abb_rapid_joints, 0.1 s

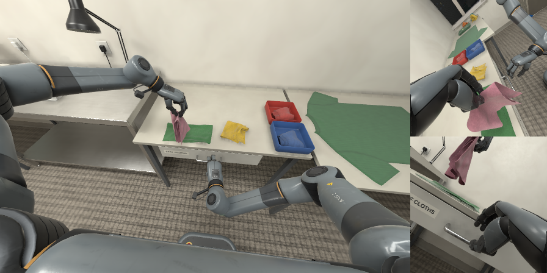R joints 50 28 -114 91 -36 -85 138, 480 21 771, 64 14 -76, 76 0 64, 32, tips 17 23 124, 26 71 125, 6 71 125, -13 40 66. L joints 90 72 -106 82 -31 52 102, 589 179 1011, 0 -1 -100, -20 98 -1, 0, tips 16 -41 123, 24 -56 125, 6 -55 124, -14 -42 56. Torso joints 672. Base. Head 6 50. Camera 127 8 1422, 64 7 -77, 10 -99 0
T_ROB_R: MoveAbsJ [50.1,28.2,-114.0,91.2,-35.8,-85.0,137.5], vmax, fine, tool0;
T_ROB_R: g_MoveTo 31.6;
T_ROB_R: Set_thumb [16.7,22.6,123.6];
T_ROB_R: Set_index [25.7,70.8,124.9];
T_ROB_R: Set_middle [5.6,70.5,124.7];
T_ROB_R: Set_ring [-13.1,39.9,66.2];
T_ROB_L: MoveAbsJ [90.1,71.6,-105.9,82.3,-31.2,51.7,102.3], vmax, fine, tool0;
T_ROB_L: g_MoveTo 0.0;
T_ROB_L: Set_thumb [16.3,-40.5,122.7];
T_ROB_L: Set_index [24.3,-56.2,124.6];
T_ROB_L: Set_middle [5.6,-55.1,123.6];
T_ROB_L: Set_ring [-13.5,-42.4,56.4];
Set_torso [672.1];
Set_base [0.0,0.0,0.0];
Set_head [5.9,50.1];

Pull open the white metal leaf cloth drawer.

T_ROB_R: MoveAbsJ [49.8,26.1,-114.0,85.9,-35.3,-82.1,139.4], vmax, fine, tool0;
T_ROB_R: g_MoveTo 31.1;
T_ROB_R: Set_thumb [16.5,22.2,123.6];
T_ROB_R: Set_index [25.8,71.4,124.9];
T_ROB_R: Set_middle [5.6,71.3,124.8];
T_ROB_R: Set_ring [-13.4,39.7,65.7];
T_ROB_L: Set_thumb [20.4,-66.4,110.6];
T_ROB_L: Set_index [23.3,-42.2,118.6];
T_ROB_L: Set_middle [5.6,-44.2,117.3];
T_ROB_L: Set_ring [-13.4,-42.4,56.3];
